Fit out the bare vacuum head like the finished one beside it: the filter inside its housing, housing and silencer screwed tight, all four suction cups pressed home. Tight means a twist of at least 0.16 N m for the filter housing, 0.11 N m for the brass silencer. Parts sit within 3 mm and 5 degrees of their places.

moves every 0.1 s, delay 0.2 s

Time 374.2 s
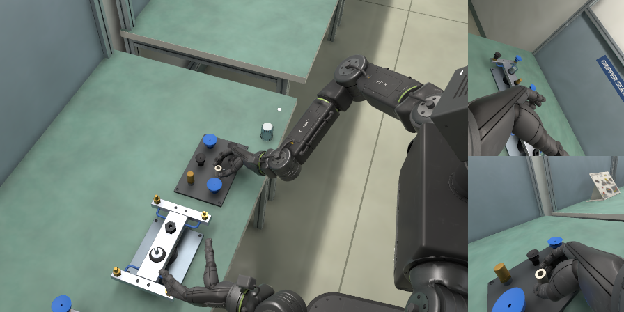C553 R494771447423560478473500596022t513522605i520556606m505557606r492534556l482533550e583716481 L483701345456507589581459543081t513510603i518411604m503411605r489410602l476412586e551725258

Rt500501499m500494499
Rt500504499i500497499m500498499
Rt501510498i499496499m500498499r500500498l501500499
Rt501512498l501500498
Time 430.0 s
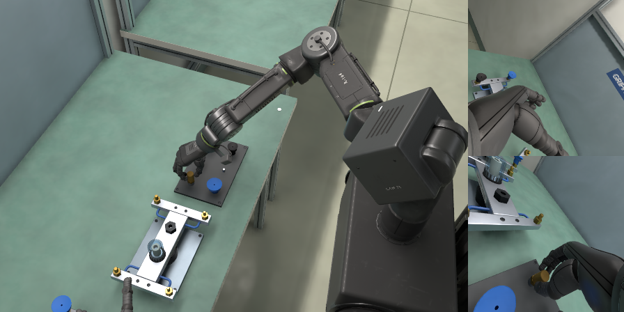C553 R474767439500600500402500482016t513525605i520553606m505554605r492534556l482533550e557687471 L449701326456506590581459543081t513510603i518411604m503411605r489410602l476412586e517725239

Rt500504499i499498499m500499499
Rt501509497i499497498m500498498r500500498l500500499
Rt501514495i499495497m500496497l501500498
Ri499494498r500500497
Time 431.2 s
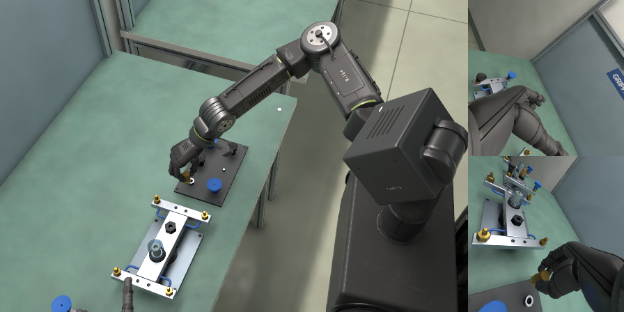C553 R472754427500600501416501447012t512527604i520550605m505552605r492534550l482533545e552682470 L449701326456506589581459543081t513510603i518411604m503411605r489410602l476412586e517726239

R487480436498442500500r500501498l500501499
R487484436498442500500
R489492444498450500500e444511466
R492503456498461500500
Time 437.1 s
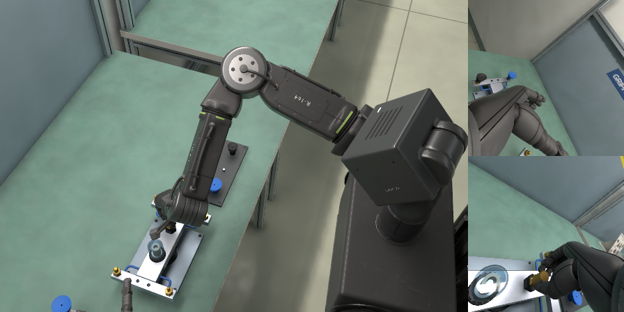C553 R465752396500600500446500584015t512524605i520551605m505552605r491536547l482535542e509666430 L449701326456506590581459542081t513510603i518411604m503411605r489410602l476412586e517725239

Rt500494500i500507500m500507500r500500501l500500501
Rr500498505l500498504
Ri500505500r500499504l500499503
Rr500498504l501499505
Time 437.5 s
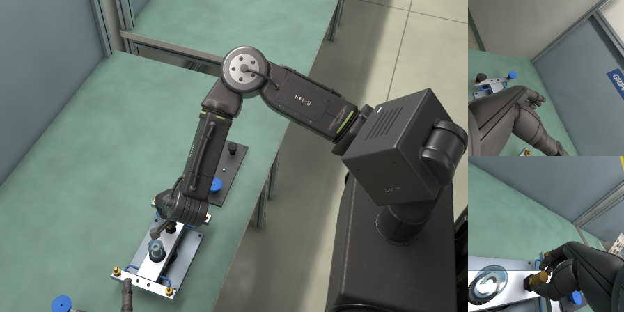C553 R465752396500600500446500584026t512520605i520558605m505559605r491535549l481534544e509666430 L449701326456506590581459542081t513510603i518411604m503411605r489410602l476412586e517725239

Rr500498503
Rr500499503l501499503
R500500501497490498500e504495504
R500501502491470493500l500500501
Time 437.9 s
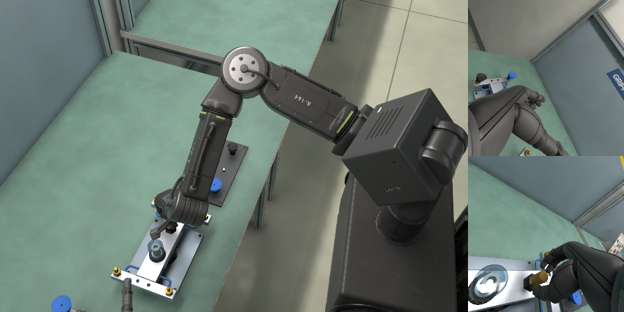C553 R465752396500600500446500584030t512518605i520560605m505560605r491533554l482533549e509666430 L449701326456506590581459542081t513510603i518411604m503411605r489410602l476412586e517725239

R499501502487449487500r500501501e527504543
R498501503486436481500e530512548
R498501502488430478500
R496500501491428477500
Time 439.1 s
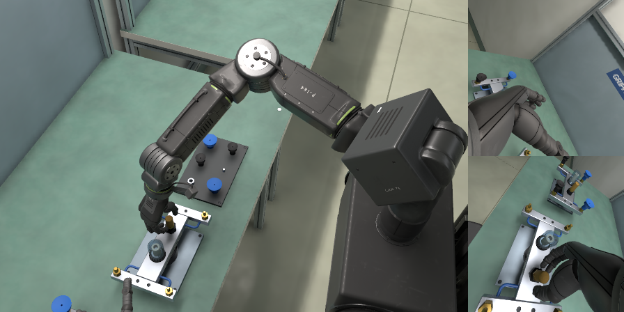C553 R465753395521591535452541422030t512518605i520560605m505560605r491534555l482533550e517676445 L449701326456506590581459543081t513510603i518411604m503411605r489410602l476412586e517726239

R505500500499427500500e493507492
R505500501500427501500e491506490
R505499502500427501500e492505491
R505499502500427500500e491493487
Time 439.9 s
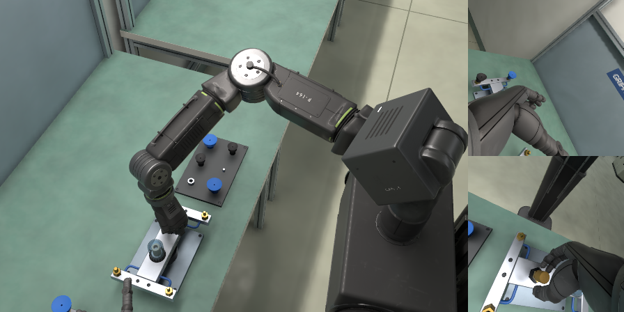C553 R465753396464591520579541454030t512518605i520560605m505560605r491534555l482533550e513676440 L449701326456506590581459543081t513510603i518411604m503411605r489410602l476412586e517725239

R502499505500427500500e497490493
R501499505500427500500e499494497
R500500504500437500500e500497499
R500499502500458500500e500500500
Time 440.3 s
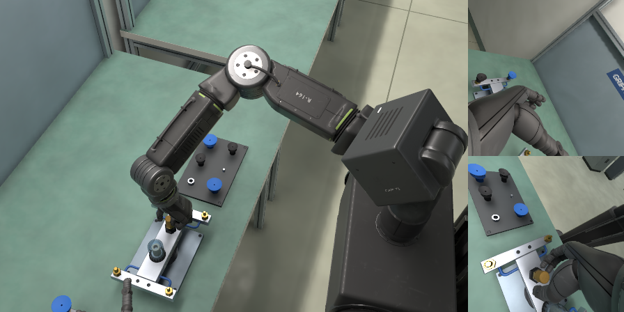C553 R465753396461591488588541525030t512518605i520560605m505560605r491534555l482533550e512672437 L449701326456506590581459542081t513510603i518411604m503411605r489410602l476412586e517725239

hold
hold
hold
hold
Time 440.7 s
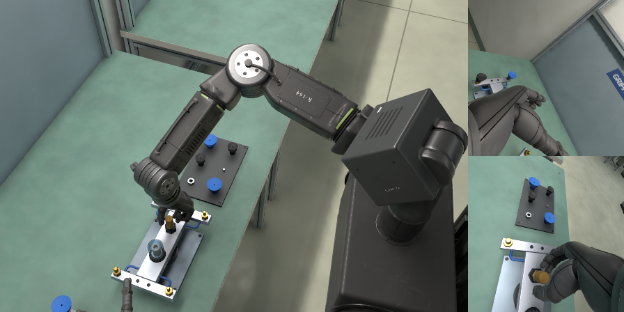C553 R465753396468591475573541554030t512518605i520560605m505560605r491534555l482533550e512672437 L449701326456506590581459542081t513510603i518411604m503411605r489410602l476412586e517726239

hold
Rt501506500i500495500m500495500
hold
Rt500506500i500494500m500495500
Rt500505500i500494500m500495500
Rt500503500i500494500m500495500
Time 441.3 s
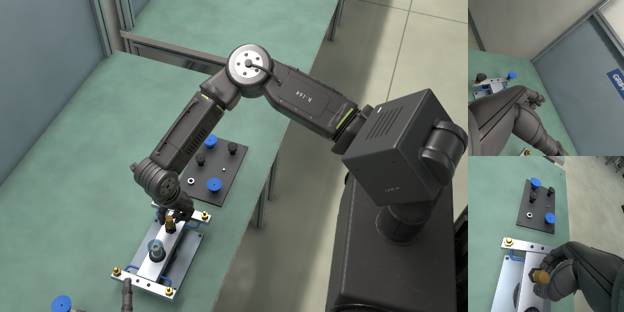C553 R465753396468591475573541555021t513523605i520556605m505556605r491534555l482533550e512672437 L449701326456506590581459542081t513510603i518411604m503411605r489410602l476412586e517726239

Rt500503499i500498499m500498499
Rt501512496i499495498m500495497r500500499l500500499
Rt502521493i498492497m500491496r500500497l501500498
R501500500500511500500t502523491i498490496m500489495
R502500499500533500500i498489496m500488495r500500498l501500498e498500497
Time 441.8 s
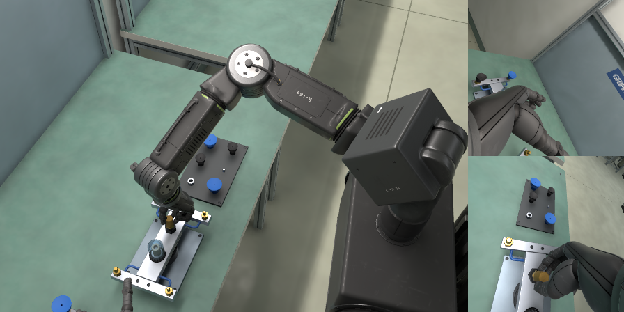C553 R465753396468591475573541555016t513525604i520552605m505554605r491534554l482533549e512672437 L449701326456506590581459543081t513510603i518411604m503411605r489410602l476412586e517726239

R502500497500554500500r500500498l500500498
R502499496500568500500i498491497r500500498l500500498
R501499496500574500500r500500498l500500498e500501500
R500500496500577500500e501499501
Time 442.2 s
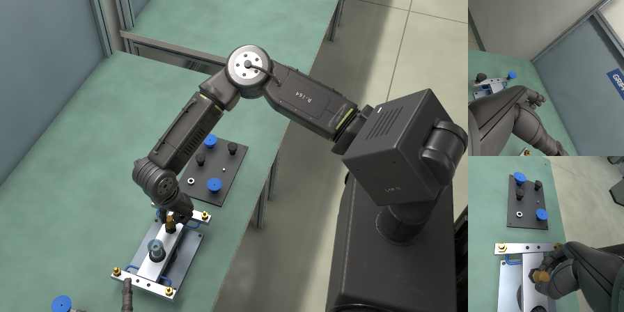C553 R465753396461591488588540525015t512526604i520551605m505554605r492534551l482533547e512672437 L449701326456506590581459543081t513510603i518411604m503411605r489410602l476412586e517725239

R499500496500577500500i499490497r500500498l500501498e502497502
R498500496500577501500e503495503
R498500497500577501500e504493504
R497500498500577500500t503522492r500501499l500501499e506496507
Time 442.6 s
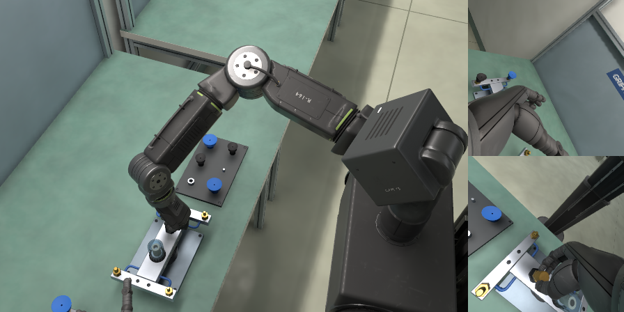C553 R465753396466592521578540452015t512526604i520552605m505555605r492534549l482534544e512671437 L449701326456506590581459542081t513510603i518411604m503411605r489410602l476412586e517725239

R496500499500577500500e507498509
R496499500500577500500e507498509
R496499501500577500500e508498510
R496499502500577500500t504522491m499487494r500501499e508501511
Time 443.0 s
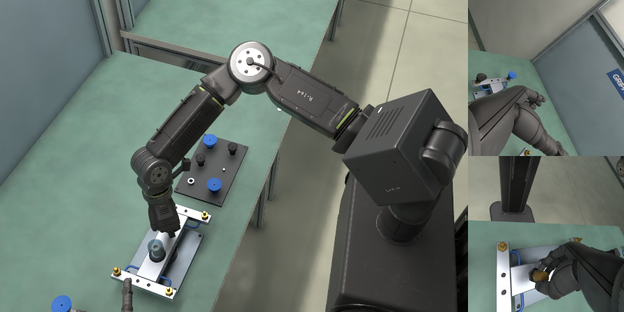C553 R465753395493592540516540410015t512526604i521551605m506555605r492535548l482535543e514670439 L449701326456506590581459542081t513510603i518411604m503411605r489410602l476412586e517726239

R497500503500578500500e507502510
R497500504501578500500e506499507
R498499504501578500500e505500506
R499499505501577500500e502498502
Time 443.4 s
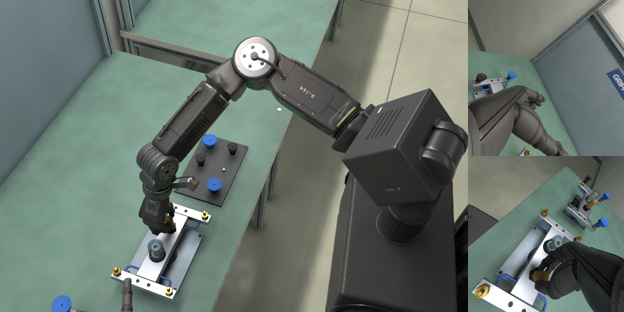C553 R465753395526591531444541428015t513526604i521551605m506555605r492535547l482535543e516670443 L449701326456506590581459542081t513510603i518411604m503411605r489410602l476412586e517725239

R500499505501577500500e500494498
R501499505500578500500e499500499
R502499505501578500500e497502497
R503499505500578500500e496503496
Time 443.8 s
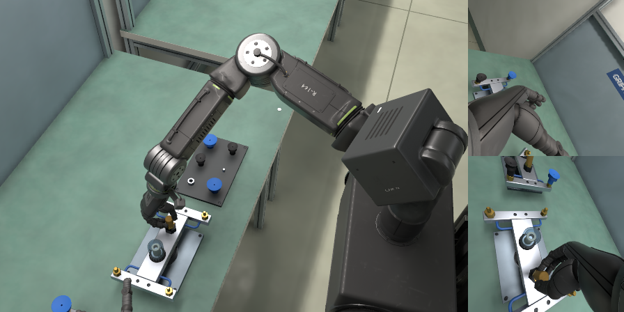C553 R465753396541591502409541494015t513526604i521552605m505554605r492536547l482535543e517669443 L449701326456506590581459542081t513510603i518411604m503411605r489410602l476412586e517725239

R503499505500577500500e493500491
R504499504500577499500e492498489
R505499503500577499500e490494485
R505499502500578499500e490495485
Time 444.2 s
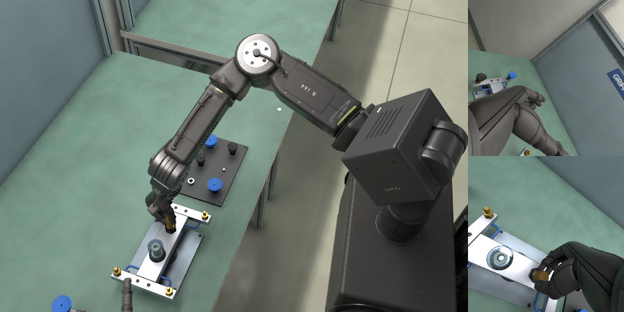C553 R465753396528591470435541564015t513526604i521551605m505554605r492536547l482535543e516669442 L449701326456506590581459543081t513510603i518411604m503411605r489410602l476412586e517726239

R506499501500578499500e490497485
R506499500500578499500e491498486
R505499500500567499500e491492483
R503499500500545499500e494491487
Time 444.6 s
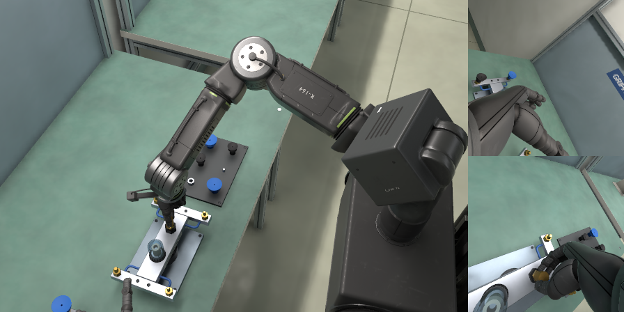C553 R465753396497591459506541591015t513526604i521551605m505554605r492536547l482535543e513668438 L449701326456506590581459543081t513510603i518411604m503411605r489410602l476412586e517726239

hold
hold
hold
hold
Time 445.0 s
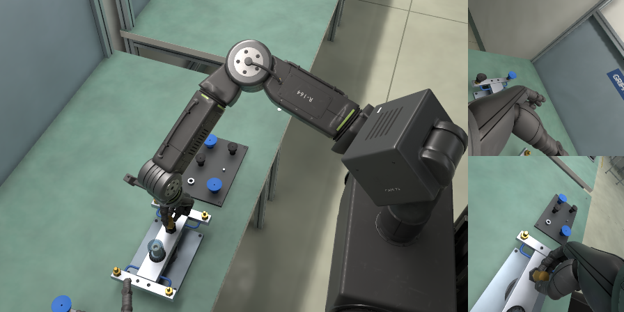C553 R465753396479592466548540578015t512526604i521551605m505554605r492535547l482535543e512665434 L449701326456506590581459542081t513510603i518411604m503411605r489410602l476412586e517725239

hold
Rt502513496i498495498m500493497
Rt500501500i500499500m500499500
Rt500499500i500501500m500501500
Rt500499500i500501500m500502500
Rt501499500i500502500m500503500
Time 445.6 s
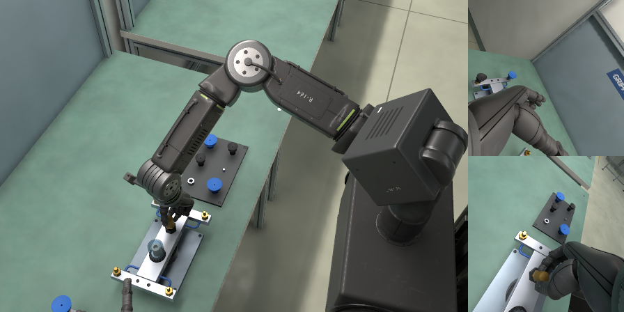C553 R465753396479591465549541577017t512524605i521552606m505555605r492536547l482535543e512665434 L449701326456506590581459542081t513510603i518411604m503411605r489410602l476412586e517725239

Rt501498500i500503500m500503500
Rt501494500i500507500m500505500r500499502l500499502
Rt500495500m500503500r500499505l500499503
Rt500497500r500499505
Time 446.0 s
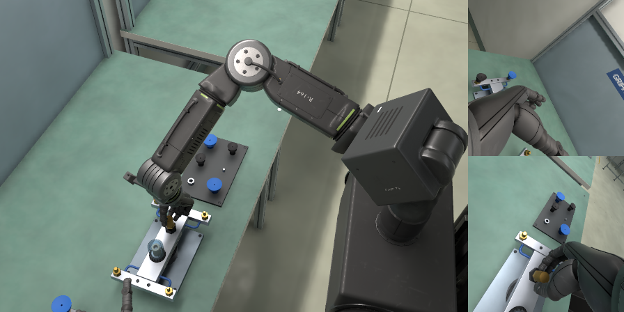C553 R465753396479591465549541577024t513521605i521556605m505559605r492535548l482534544e512665434 L449701326456506590581459542081t513510603i518411604m503411605r489410602l476412586e517725239

Ri499501500r500500503l501498503
R501499501500489500500r500500502
R500499501500467501500r500500502l501499502
R498499501500446501500e504500506
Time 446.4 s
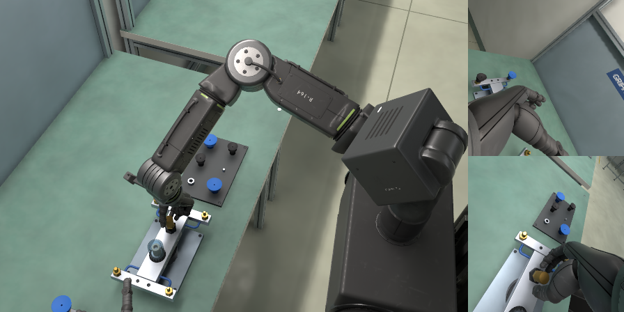C553 R465753396479591465547541578030t513518605i520560605m505560605r492534553l482532548e512665434 L449701326456506590581459542081t513510603i518411604m503411605r489410602l476412586e517725239

R497500501500432501500r500500502l500500501
R497499500500426500500t500501500e506500509
R497499499500423500500e508508515
R497499498500423501500l500501501
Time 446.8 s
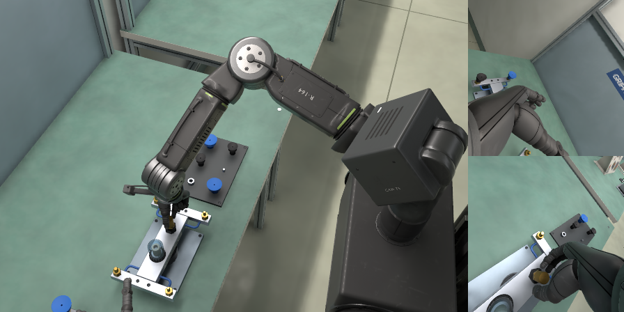C553 R465753396504591459491541591030t513518605i520560605m505560605r492534555l482532549e514665437 L449701326456506590581459542081t513510603i518411604m503411605r489410602l476412586e517725239

R498500498500423501500
R498500498500423501500
R499499497500423501500
R499499497500423501500e505510509
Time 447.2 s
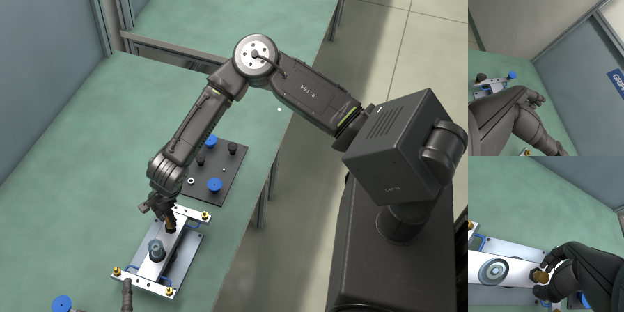C553 R465753396534591476426541553029t513519605i520560605m505560605r492534555l482533550e516668442 L449701326456506590581459542081t513510603i518411604m503411605r489410602l476412586e517725239

R501500496499423501500
R502499496499423501500
R503499496499423501500e500515504
R503499496499423501500e498515501
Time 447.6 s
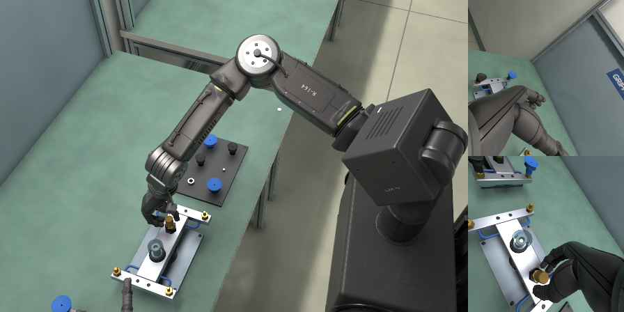C553 R465753396540591509411541480029t513519605i520560605m505560605r492534555l482533550e517672445 L449701326456506590581459542081t513510603i518411604m503411605r489410602l476412586e517726239

R504500497500422501500e496517499
R504500498500422501500e496517498
R505500498499422501500e494518496
R506499499499423500500e493511493
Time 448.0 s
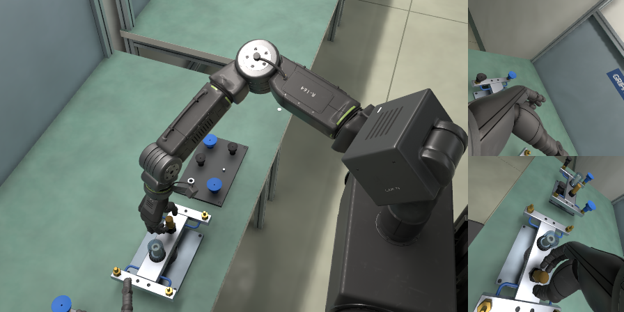C553 R465753395520591536456541420029t513519605i520560605m505560605r492534555l482533550e517677445 L449701326456506590581459543081t513510603i518411604m503411605r489410602l476412586e517725239

R506499500499423500500e492507491
R506499501500423500500e491507490
R505499502500422500500e491499488
R504499503500422500500e490488485
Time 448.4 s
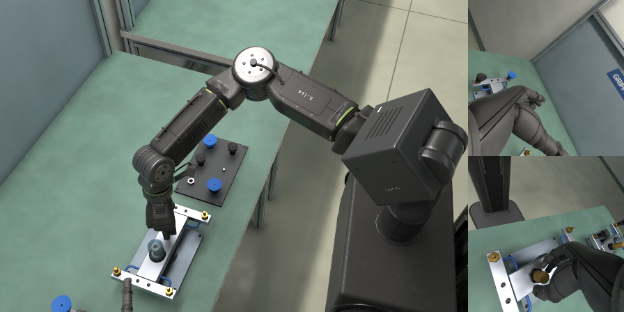C553 R465753395486591538530541414029t513519605i520560605m505560605r492534555l482533550e515680443 L449701326456506590581459543081t513510603i518411604m503411605r489410602l476412586e517726239

R504500504500422500500e490480483
R503499504500423500500e491475482
R502499505500423500500e494482487
R501499505500423500500e496488491
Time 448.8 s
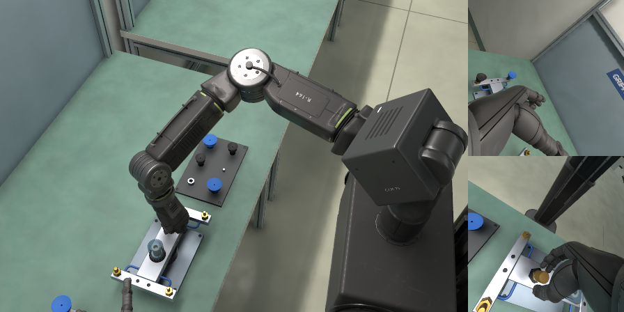C553 R465753396462591515585541466029t513519605i520560605m505560605r492534555l482533550e512675439 L449701326456506590581459543081t513510603i518411604m503411605r489410602l476412586e517725239

R500499505500423500500e498485492
R501500504500434500500e499487494
R501499503500456500500
hold
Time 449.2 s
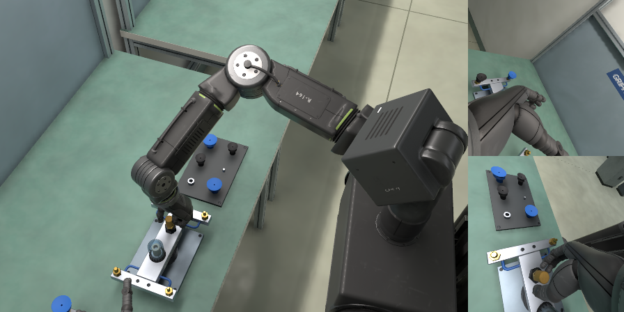C553 R465753396463591482582541539029t513519605i520560605m505560605r492534555l482533550e512670436 L449701326456506590581459542081t513510603i518411604m503411605r489410602l476412586e517725239

R501499501
hold
R501500500500499500500
hold
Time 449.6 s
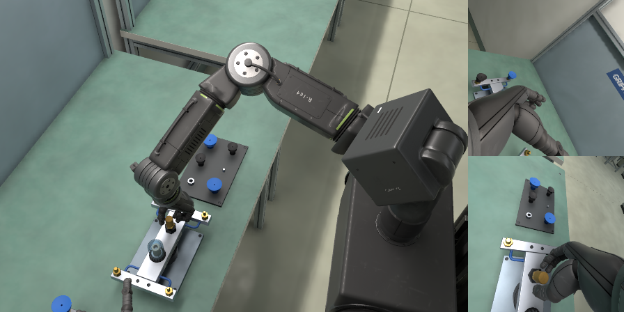C553 R465753396468591475573541554029t513519605i520560605m505560605r492534555l482533550e512669436 L449701326456506590581459542081t513510603i518411604m503411605r489410602l476412586e517725239

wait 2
Rt500506500i500495500m500495500
hold
Rt500505500i500494500m500495500
Rt500505500i500494500m500495500
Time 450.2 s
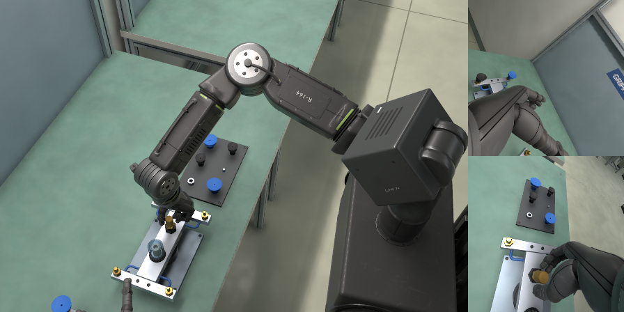C553 R465753396468591475573541555023t513522605i520557606m505558605r492534555l482533550e512669436 L449701326456506590581459542081t513510603i518411604m503411605r489410602l476412586e517725239

R501499501t500499500i500494500m500495500
Rt500502500i500498500m500499500
Rt501511497i499496498m500496498r500500499
Rt502520494i499492497m500493497r500500497l500500498
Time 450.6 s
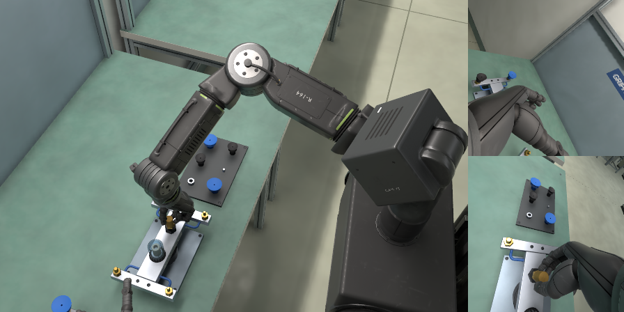C553 R466753396468591475573541555018t513523605i520553606m505553606r492534555l482533550e512669436 L449701326456506590581459542081t513510603i518411604m503411605r489410602l476412586e517725239

Rt503525491i498489496m499489495
Rt503523491l501500498
R502499500500511501500r500500498l501501498
R502499498500533501500r500500498
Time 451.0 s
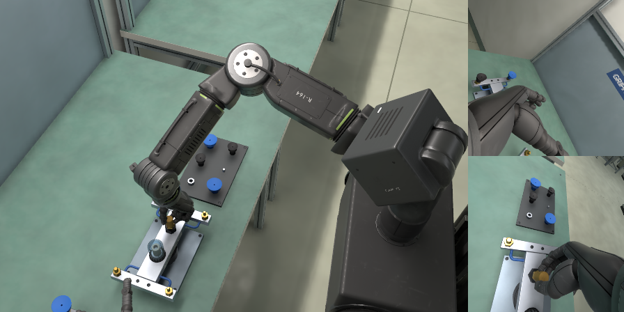C553 R465753396468591475573540555015t513525605i520551605m505554606r492534553l482533548e512669436 L449701326456506590581459542081t513510603i518411604m503411605r489410602l476412586e517725239

R503499497500555501500r500500498l500500498e498502498
R502499496500568500500
R502500495500574500500t502522491m500488494r499500498l500500498e499499498
R500499495500576500500e500500500
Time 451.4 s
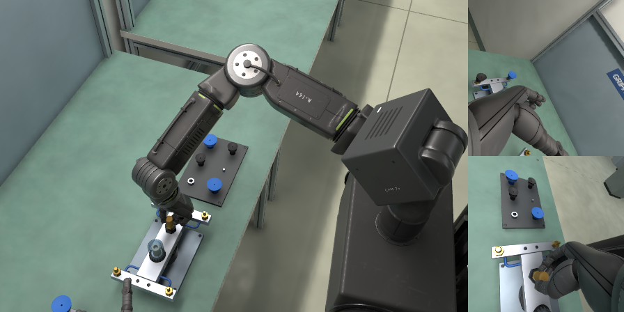C553 R465753396460591493590541516015t513526605i520551605m504554606r492534550l482533546e511670435 L449701326456506590581459543081t513510603i518411604m503411605r489410602l476412586e517725239

R499499495500577500500
R498499496500577501500r500501498l500501499
R498499497500577501500
R497499497500577501500e507504512
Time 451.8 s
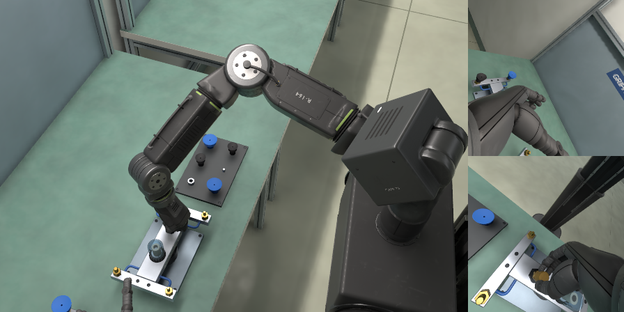C553 R465753396468591525573540444015t513526604i520552605m504554605r491534548l482534544e512670436 L449701326456506590581459542081t513510603i518411604m503411605r489410602l476412586e517725239

R496499498500577500500
R496499499500577500500e508500511
R496499500500577501500e508500511
R496499501500577501500e508501511
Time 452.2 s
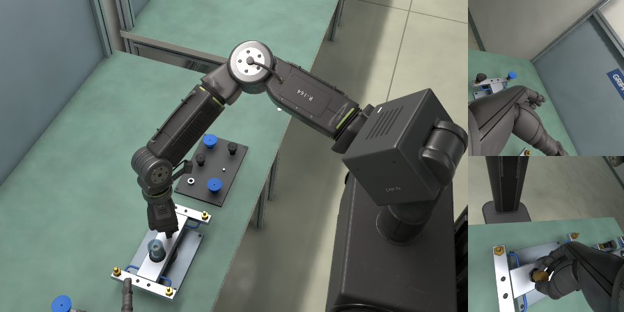C553 R465753395498591541507541409015t513526604i520552605m504554605r492535547l482535544e514670439 L449701326456506590581459542081t513510603i518411604m503411605r489410602l476412586e517725239

R496499502500578501500e507500509
R497499503500578500500e506499507
R498499504500578500500e505500506
R498499505500577500500e503498503
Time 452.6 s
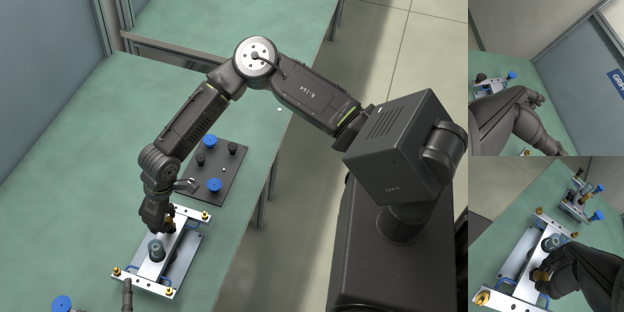C553 R465753395529591529436541435015t513526604i520552605m504554605r492535547l482535544e516670442 L449701326456506590581459542081t513510603i518411604m503411605r489410602l476412586e517725239

R499499505500577500500e501499501
R500499505500577500500e499501499
R501499505500578500500
R502499505501578500500
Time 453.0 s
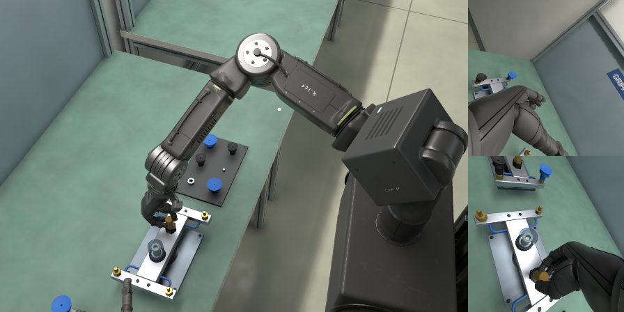C553 R465753396541591498409541504015t513526604i520552605m504554605r492535547l482535544e517670444 L449701326456506590581459542081t513510603i518411604m503411605r489410602l476412586e517725239

R503499505501578499500
R504499504501578499500e492497489
R505499503500578499500e490494485
R506499503500578499500e490493484
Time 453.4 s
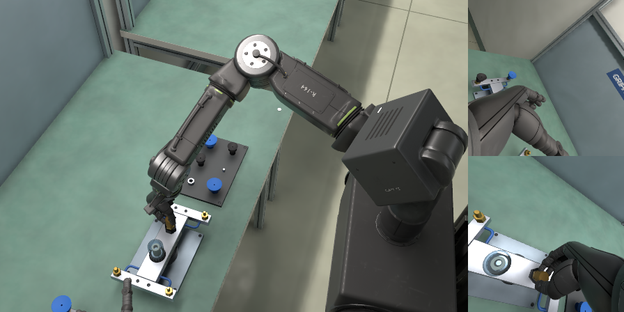C553 R465753396525591468443541571015t512526604i520551605m504554605r492535547l482535544e516670442 L449701326456506590581459543081t513510603i518411604m503411605r489410602l476412586e517726239

R506499502500577499500e491496486
R506499500500576499500e492499488
R506499500500566499500e492490483
R504499500500545500500e494488485
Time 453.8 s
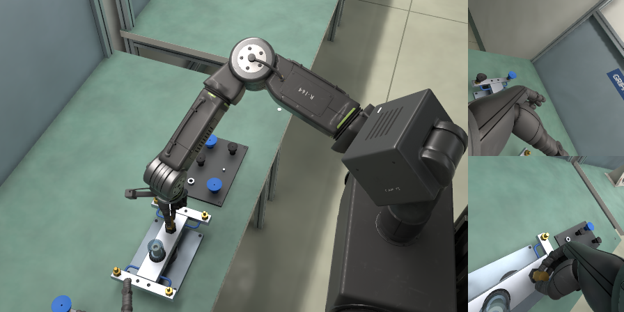C553 R465753396493591460515541590015t512526604i520551605m504554605r492535547l482535544e513668437 L449701326456506590581459543081t513510603i518411604m503411605r489410602l476412586e517725239

R503499500
hold
R502499501499503500500
hold
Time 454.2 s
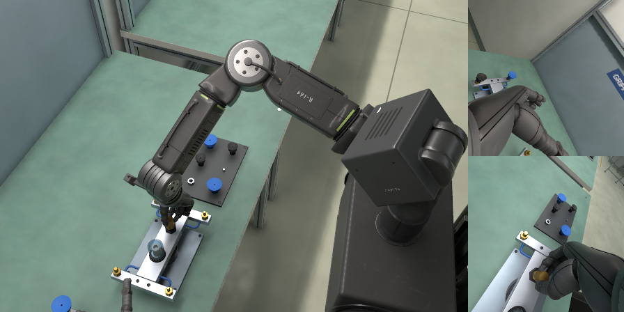C553 R465753396478591466548540578014t512526604i520551605m504554605r492535547l482535544e512665434 L449701326456506590581459542081t513510603i518411604m503411605r489410602l476412586e517725239

hold
Rt501514496i499494498m501493498r500501500
Rt500502500i500499500m500499500r500501500
Rt500499500i500501500m500501500r500499500
Rt500499500i500502500m500502500r500499500
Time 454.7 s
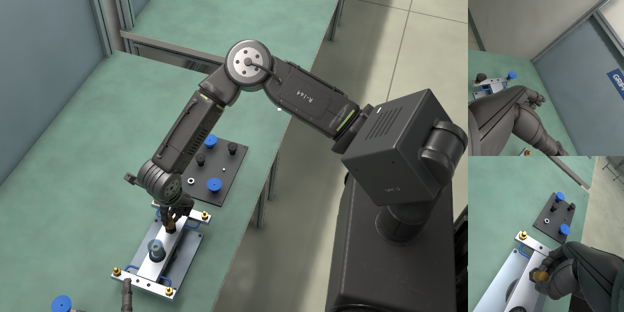C553 R465753396478591466549541577016t512525605i520552605m504553605r492536548l482535544e512665434 L449701326456506590581459542081t513510603i518411604m503411605r489410602l476412586e517725239

Rt500499500i500502500m500503500
Rt500498500i500503500m500503500
R501499500t500495499i500506500m500506500r500500502l500500501
Rt501495499m500504500r500500503l500499503
